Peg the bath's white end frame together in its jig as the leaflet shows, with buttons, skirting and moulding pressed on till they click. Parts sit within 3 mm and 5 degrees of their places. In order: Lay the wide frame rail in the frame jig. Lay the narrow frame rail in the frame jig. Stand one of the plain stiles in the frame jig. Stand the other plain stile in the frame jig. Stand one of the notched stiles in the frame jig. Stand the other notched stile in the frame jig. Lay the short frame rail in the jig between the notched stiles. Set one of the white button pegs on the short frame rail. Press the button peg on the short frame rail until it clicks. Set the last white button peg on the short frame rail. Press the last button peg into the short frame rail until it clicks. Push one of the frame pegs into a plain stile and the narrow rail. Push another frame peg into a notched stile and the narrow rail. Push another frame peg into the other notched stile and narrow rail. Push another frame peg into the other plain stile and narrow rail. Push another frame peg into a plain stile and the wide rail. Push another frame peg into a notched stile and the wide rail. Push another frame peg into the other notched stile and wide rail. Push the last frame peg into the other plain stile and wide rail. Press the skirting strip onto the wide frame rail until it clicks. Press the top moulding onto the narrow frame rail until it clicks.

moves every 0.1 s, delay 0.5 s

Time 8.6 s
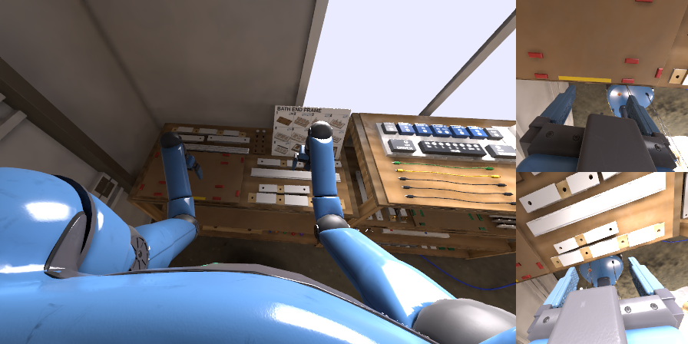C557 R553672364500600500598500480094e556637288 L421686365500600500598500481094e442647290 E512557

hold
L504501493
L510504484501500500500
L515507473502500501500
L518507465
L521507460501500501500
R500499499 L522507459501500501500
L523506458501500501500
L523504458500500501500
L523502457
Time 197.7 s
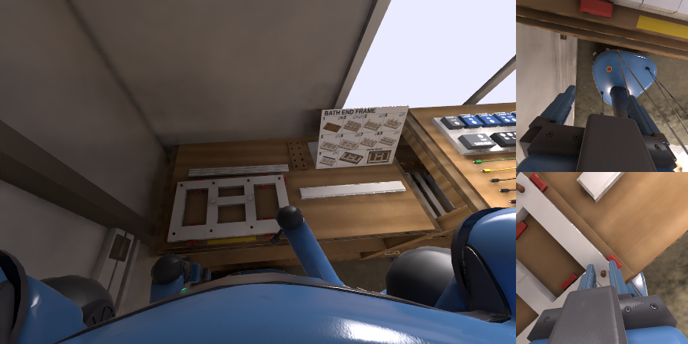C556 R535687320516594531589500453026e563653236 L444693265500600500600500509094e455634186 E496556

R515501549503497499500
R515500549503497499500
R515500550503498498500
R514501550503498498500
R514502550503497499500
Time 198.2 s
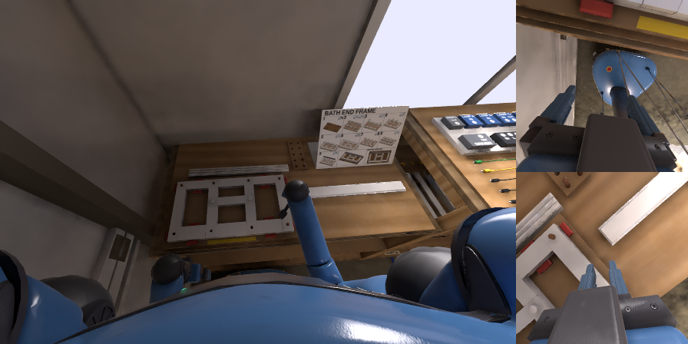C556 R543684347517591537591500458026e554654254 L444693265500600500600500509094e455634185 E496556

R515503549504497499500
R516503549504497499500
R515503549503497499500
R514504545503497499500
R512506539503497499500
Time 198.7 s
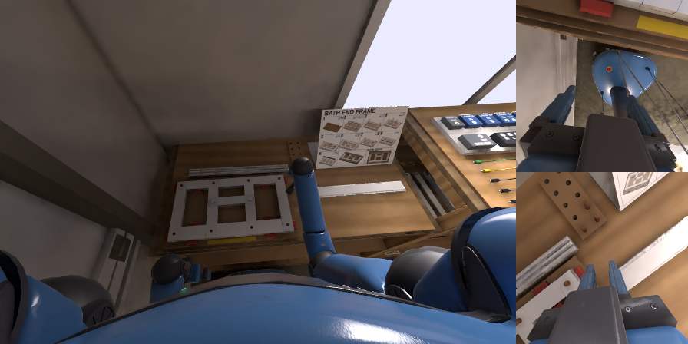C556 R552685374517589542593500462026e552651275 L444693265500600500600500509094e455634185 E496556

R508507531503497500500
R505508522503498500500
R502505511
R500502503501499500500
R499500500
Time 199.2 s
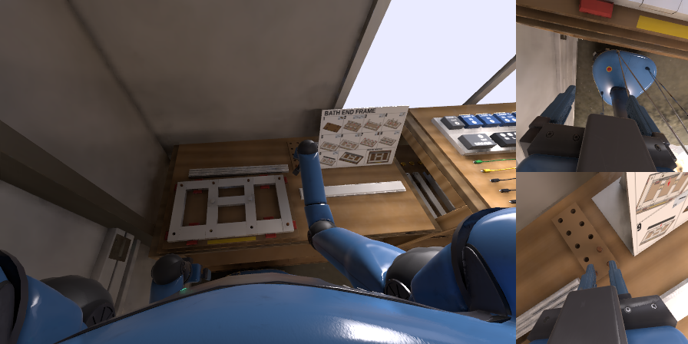C556 R560687400517587547594500467026e553643294 L444693265500600500600500509094e455634185 E496556

hold
hold
hold
R499500500
hold
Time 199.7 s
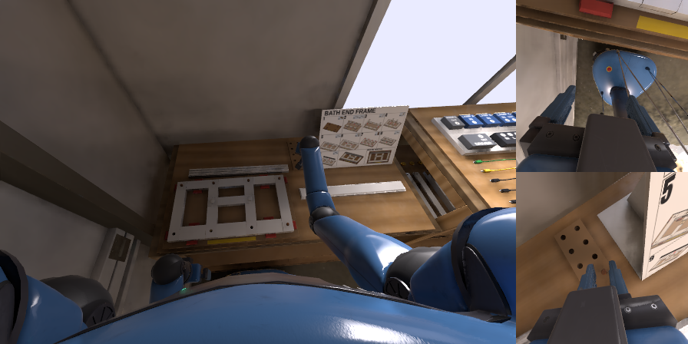C556 R562690408516585550595500470026e554640299 L444693265500600500600500509094e455634185 E496556

R499500500
hold
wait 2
R501505500500500499500
R502511500
R501513499
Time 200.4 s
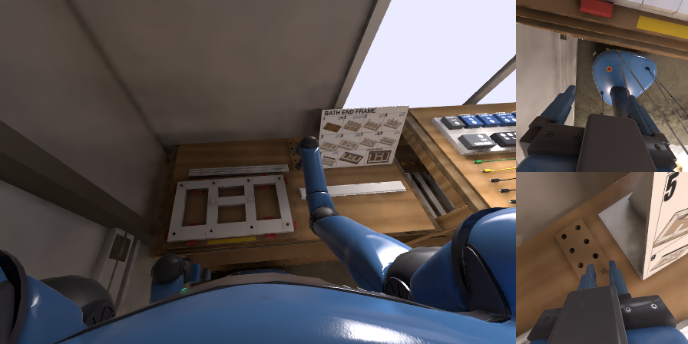C556 R562690408515585550595500470026e554640298 L444693265500600500600500509094e455634185 E496556

R500511499500500500473
R500507499
R500503500
hold
hold
hold
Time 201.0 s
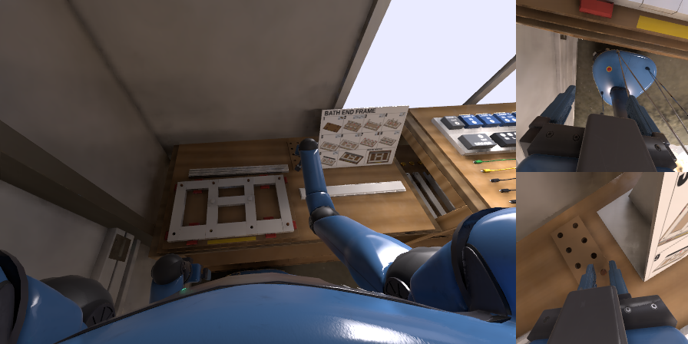C556 R562694408516585550595500470026e554640298 L444693265500600500600500509094e455634185 E496556

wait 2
R499487499
R496475495500499500500
R486474482500494500500
R477479469500490500500
R472486462500487500500
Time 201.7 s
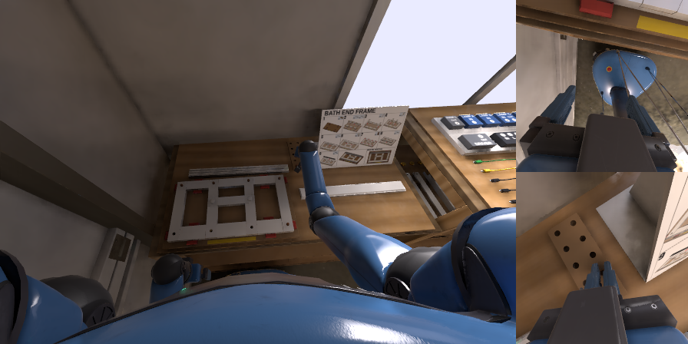C556 R562696408516585550595500470010e554640299 L444693265500600500600500509094e455634185 E496556

R469493459500486500500
R468498459500486500500
R468499458500485500500
R468500458499485500500
R468500457499485500500
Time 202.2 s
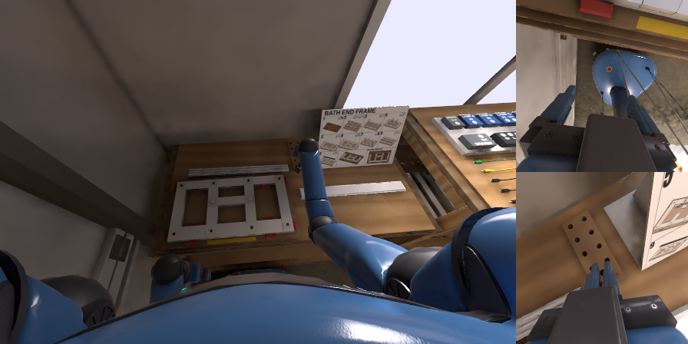C556 R555684398511585552598500480010e553647286 L444693265500600500600500509094e455634185 E496556

R468499457500485501500
R468499457500485501500
R467500457500485500500
R467500458500486500500
R468499458499486500500
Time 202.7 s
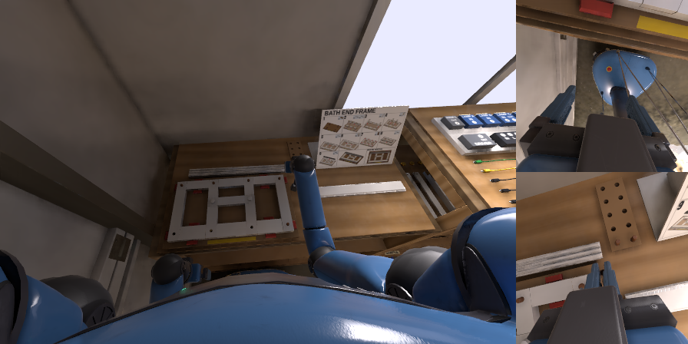C556 R538683375497585553600499508010e552653265 L444693265500600500600500509094e455634185 E496556

R468499456499485501500
R469498456500485501500
R469497457500485500500
R470497457499484500500
R471498457499484500500
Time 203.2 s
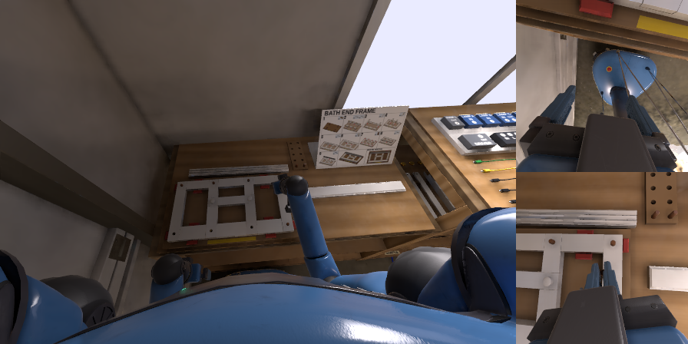C556 R520682352482585550594499534010e556654248 L444693265500600500600500509094e455634186 E496556

R472501459499485501500
R474503464500486501500
R480506472500487501500
R486508480499489500500
R493506490499493500500
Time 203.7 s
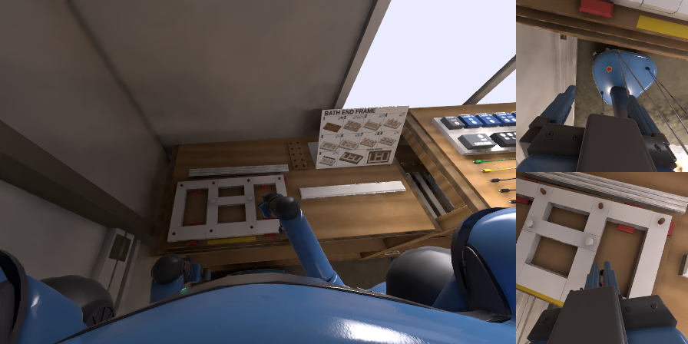C556 R504680328469585543581499559010e564653237 L444693265500600500600500509094e455635186 E496556

hold
hold
hold
R501505501
R501510502
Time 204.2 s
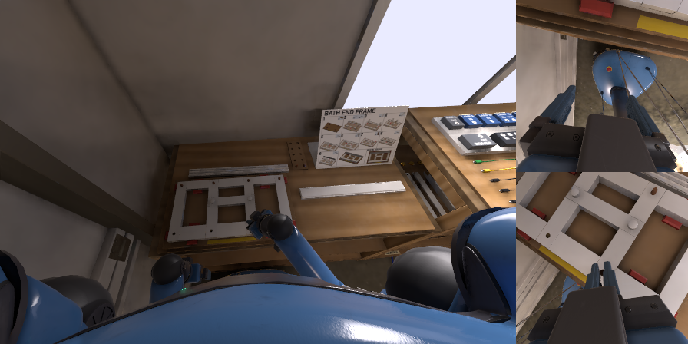C556 R493683312460585534565500576010e569652235 L444693265500600500600500509094e455635186 E496556

R501509502501501500500
R500506501
R500505501500500500500
R500505500
hold
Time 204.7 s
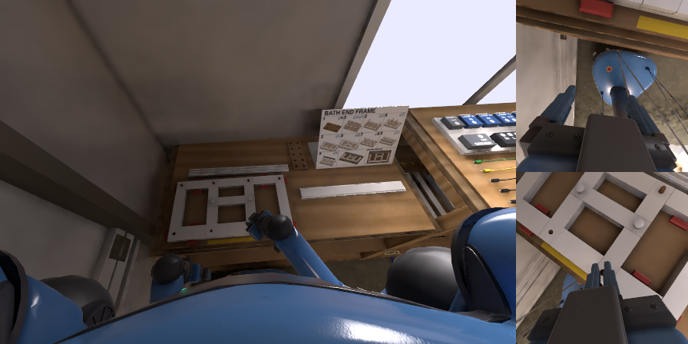C556 R493685312459585534564500577010e569651234 L444693265500600500600500509094e455634186 E496556

R500504501
hold
hold
R501501500
R501503500
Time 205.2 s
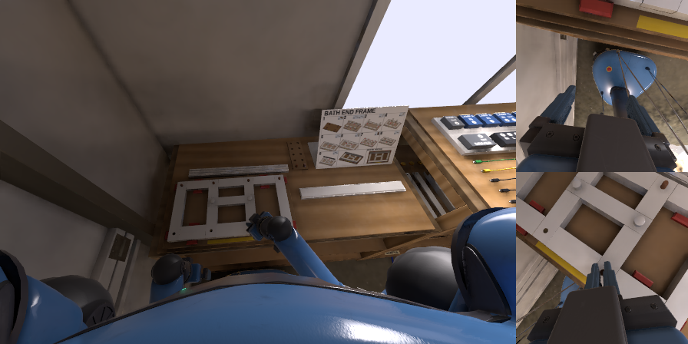C556 R493687313459585535564500576010e570651234 L444693265500600500600500509094e455635186 E496556

R501505500
R501505500
R501506500
R501507501
R500506501
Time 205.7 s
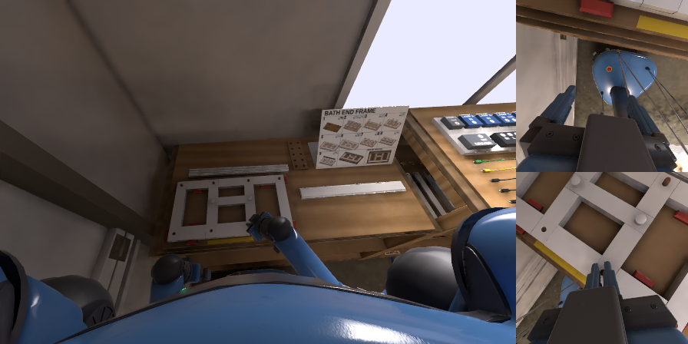C556 R493689313459585534564500576010e570651234 L444693265500600500600500509094e455634186 E496556

R500504501500500499516
hold
hold
hold
hold
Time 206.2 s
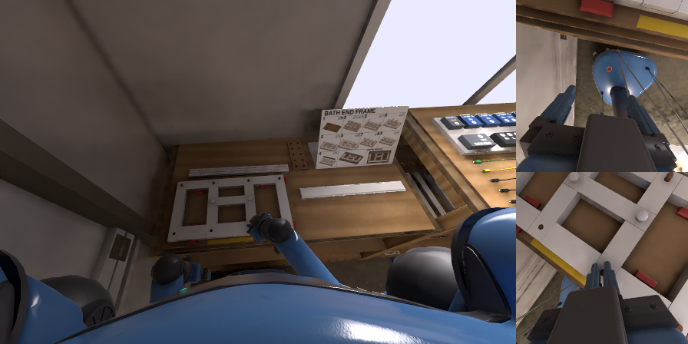C556 R494691313459585534564500577010e570651233 L444693265500600500600500509094e455634186 E496556

hold
hold
hold
R503490503
R507479509500499500500
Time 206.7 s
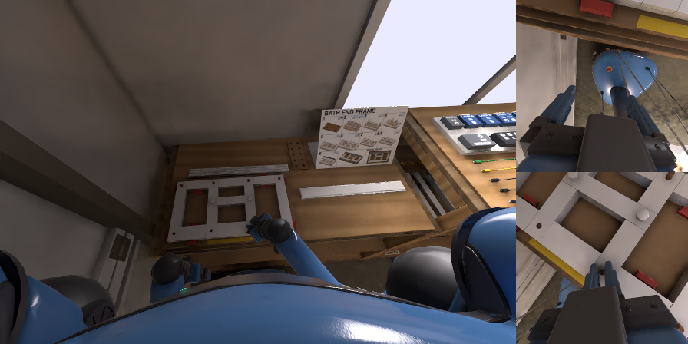C556 R494692313460585534564500577026e570651233 L444693265500600500600500509094e455634186 E496556

R514479521500497500500
R521486532500496500500
R526493538500495500500
R528497540500495500500
R528499541500495500500
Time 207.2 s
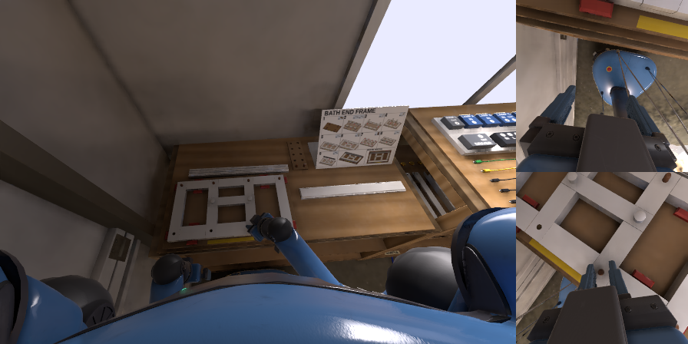C556 R495687314459585534564500577026e569651233 L444693265500600500600500509094e455634186 E496556

R527501541500495500500
R527501540500496499500
R528501539501496499500
R528500539501495500500
R528500539500495500500
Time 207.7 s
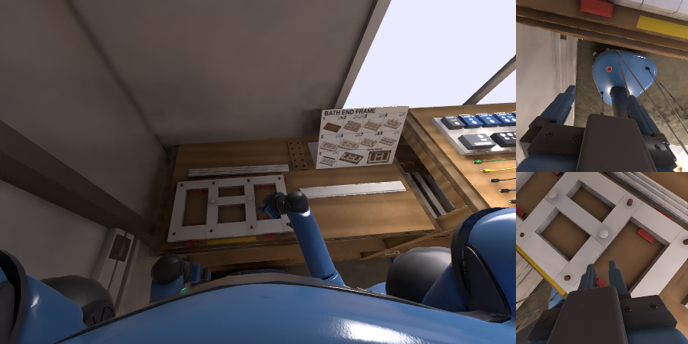C556 R509683335456585530556500583026e557654243 L444693265500600500600500509094e455634185 E496556

R529501540500495499500
R529502540500495499500
R528502540500495500500
R527502540500495500500
R527502540500495499500
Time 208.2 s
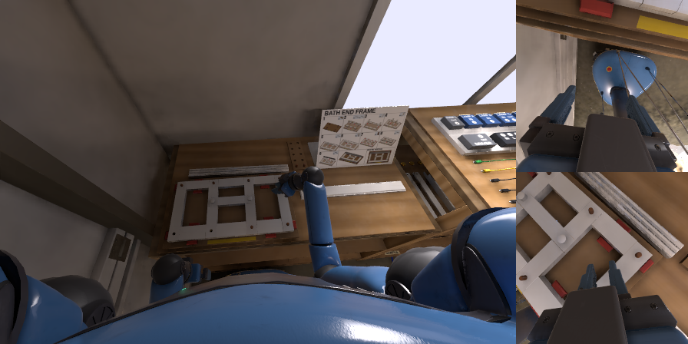C556 R525684359453584525547500588026e554653264 L444693265500600500600500509094e455634185 E496556

R527503539501495499500
R524504534501496499500
R521506529500496500500
R516508523500496500500
R512508517500496499500
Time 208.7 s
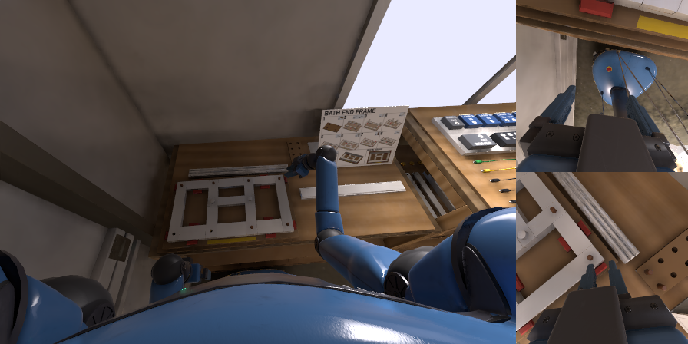C556 R539685379451585520538501592026e559645289 L444693265500600500600500509094e455634185 E496556

R506505509
hold
hold
hold
hold
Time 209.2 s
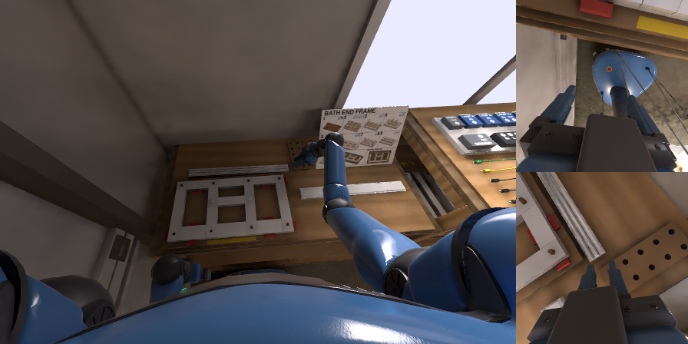C556 R549689394449585516530501595026e565634306 L444693265500600500600500509094e455634185 E496556

hold
R500507501
R500513502501500500500
R500513501
R500510500500500500474
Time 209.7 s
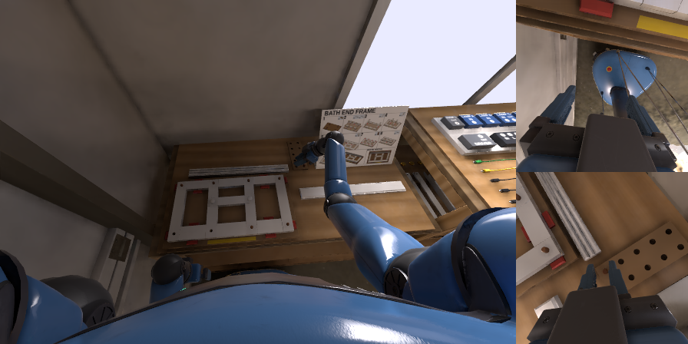C556 R550690395449585516530500595026e565633307 L444693265500600500600500509094e455634186 E496556

R500506501
R500503501
hold
hold
hold
